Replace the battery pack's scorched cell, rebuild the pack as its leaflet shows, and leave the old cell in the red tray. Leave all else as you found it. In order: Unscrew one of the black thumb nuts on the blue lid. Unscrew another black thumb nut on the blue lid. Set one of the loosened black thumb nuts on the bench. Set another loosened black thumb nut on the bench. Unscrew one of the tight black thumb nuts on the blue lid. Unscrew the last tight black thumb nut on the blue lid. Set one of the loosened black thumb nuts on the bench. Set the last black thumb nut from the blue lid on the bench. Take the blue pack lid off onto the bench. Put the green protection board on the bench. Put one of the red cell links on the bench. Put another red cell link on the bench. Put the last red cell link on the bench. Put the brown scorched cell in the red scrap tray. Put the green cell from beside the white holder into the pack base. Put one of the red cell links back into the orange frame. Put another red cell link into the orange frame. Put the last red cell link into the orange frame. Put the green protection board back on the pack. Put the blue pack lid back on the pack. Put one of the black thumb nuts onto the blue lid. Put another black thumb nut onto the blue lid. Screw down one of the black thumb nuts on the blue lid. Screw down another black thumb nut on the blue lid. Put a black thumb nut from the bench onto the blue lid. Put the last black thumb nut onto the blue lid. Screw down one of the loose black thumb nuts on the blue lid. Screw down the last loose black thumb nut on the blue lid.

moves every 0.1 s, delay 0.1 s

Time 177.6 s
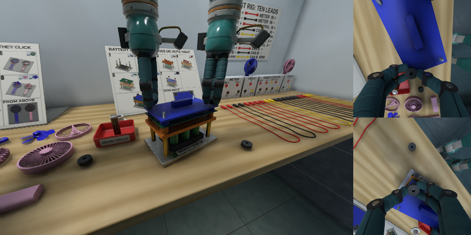C525 R524518321499600500446499416015t500484645i512517646m488515646e595458297 L486518315500600500492500400015t500516645i512484646m488484646e417466288 E494525

R502499499500560499500 L498499500500560500500
R502500498500560500500 L498500500500561500500
R501500498500557500500t500507498i500493498m500496499 L499500500500557500500t500493498i500505498m500506498
R501500498500537500500t500502499i500497499m500498499e501495499 L499500500500536500500t500498499i500502499m500502499
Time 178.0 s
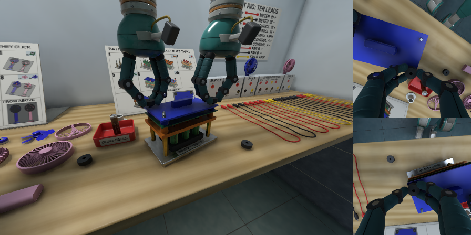C525 R524518321500600500401500488015t500484645i512517646m488516646e595457297 L485518315500600500418500442015t500516645i512484646m488484646e416466288 E494525

Rt500499500i500501500m500501500 L499500500500513500500t500501500i500499500m500499500
Rt500498500i500502500m500502500 Lt500502500i500498500m500498500
R500500500499500500500t500497500i500503500m500503500 L500500500t500503500i500497500m500497500
Rt500496500i500503500m500503500 Lt500503500
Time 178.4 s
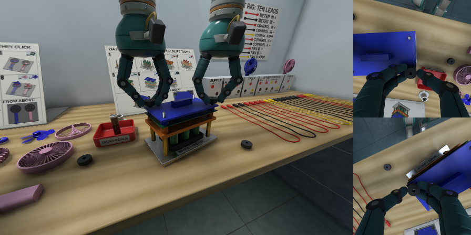C525 R524518321500600500400500500020t500482645i512520646m488518646e595456297 L485518315500600500412500452020t500519645i512481646m488482646e416466288 E494525

Rt500497500 Li500498500m500498500
Rm500502500
R500500499500496500500i500499500m500501500 L501500500500496500500t500501500m500499500
R498500499500475500500 L501499501500475500500t500502500i500499500m500499500
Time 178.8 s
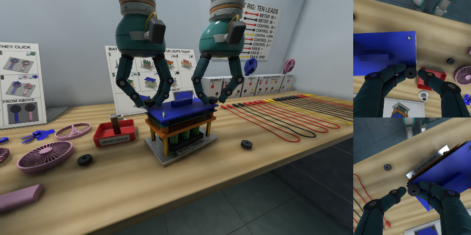C525 R524518321500600500400500498025t500479645i512521646m488520646e595456297 L485518315500600500413500450024t500521645i512480646m488480646e416466288 E494525

R497500500500452500500t500499500i500499500 L501499502500453500500m500499500
R498500500500442500500 L501500501500442500500m500499500
R500500501500440500500t500499500i500501500m500501500 L501500500500440500500
R501500500500439500500t500499500 L500500500500439500500m500499500e500497500
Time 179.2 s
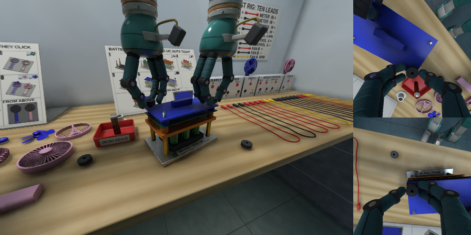C525 R524518321500600499431500427025t500478645i512521646m488521646e594458297 L486518316500600500474500403026t500522645i512479646m488479646e417466288 E494525

R500500500500440501500 L500500500500439500500
R500500500500439501500 L500500500500439500500
R500500501501439500500e500499500 L500500500500439500500
R500500501501440500500 L500499500500440500500
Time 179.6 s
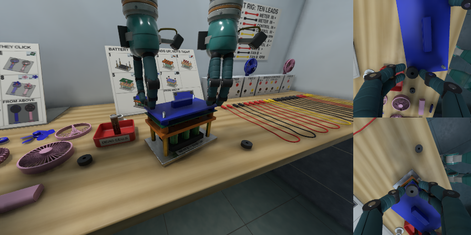C525 R524518321500600500513500401027t500477645i512521646m488521646e595459297 L486518316500600500559500419027t500523645i512479646m488478646e417465288 E494525

R500500500500439500500 L500499500500439500500
R500501500500439500500 L500500500500440500500
R500500500500439500500 L500501500501439500500
R500499500500440500500 L500500500501439500500
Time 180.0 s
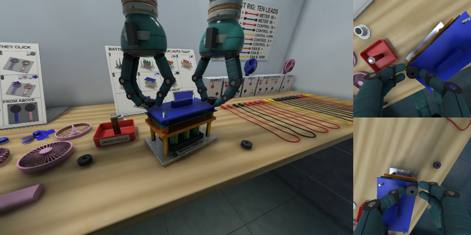C525 R524518321500600500586500449027t500477645i512521646m488521646e595460297 L486518316500600500600500496027t500523645i512479646m488478646e417466288 E494525

R500499500500439500500i500501500e500499500 L500500500500439500500
R500500500500439500500 L500500500500439500500
R500500500500439500500 L500501500500440500500
R500500499500439500500 L500501500500439500500
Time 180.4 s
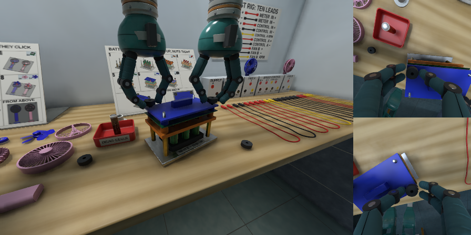C525 R524518321500600500593500536027t500477645i512522646m488521646e595460297 L486518316500600500566500576027t500523645i512479646m488478646e417466288 E494525

R500500500500439500500 L500500500500439500500
R500500500500439501500 L500500500500439500500e500497500
R500500500500440501500 L500500500500439500500
R500500500500440500500e500498500 L500500500500439500500
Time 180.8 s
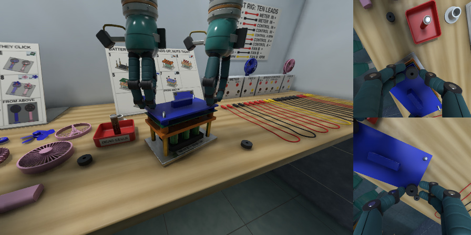C525 R524518321500600500530500595027t500477645i512522646m488521646e595462297 L486518316500600500481500598027t500523645i512479646m488478646e417465288 E494525

R499500500500439500500 L500500500500440500500
R500499500500439500500 L500500500500440500500
R500500500500439500500t500504500i500496500m500497500 L500500500500439500500t500497500i500503500m500504500
R500501500500440500500m500496500 L500500500500440500500t500496500i500504500
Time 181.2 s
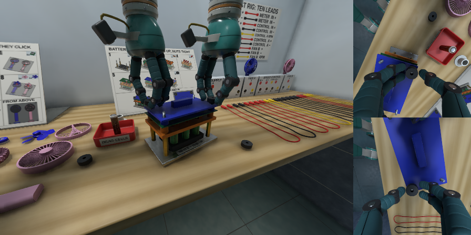C525 R524518321500600500444500583026t500478645i512522646m488521646e595462297 L486518316500600500411500546026t500522645i512479646m488479646e417466288 E494525

R500501501500444500500t500505500i500496500 L500500500500443500500m500504500
R500500501500464500500t500499500i500496500m500496500 L500500500500464500500t500496500i500504500m500504500
R500500501500491500500t500499500i500496500m500496500 L500500500500491500500t500501500i500504500m500504500
R500500500500523500500t500502499i500501500m500501500e500496500 L500500500500523500500t500499500i500499500m500499500
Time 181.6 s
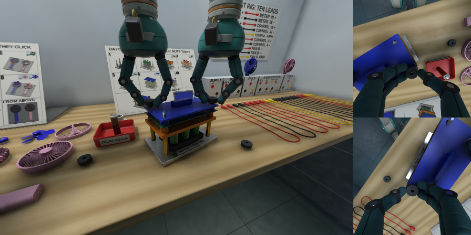C525 R524518321500600500410500544021t500479646i512517646m488516646e595463297 L486518316500600500400500496019t500520645i512483646m488484646e417466288 E494525

R500500499500547500500t500507498i500498499m500498499 L501500499500548500500t500495498i500502499m500502499
R500500499500558500500t500511497i500495498m500495498 L500500499500559500500t500490497i500505498m500505498
R499500500500556500500t500513495i500492497m500493497 L500500500500556500500t500488495i500508497m500508497
R499500500500536500500t500511496 L500500500500535500500t500489496
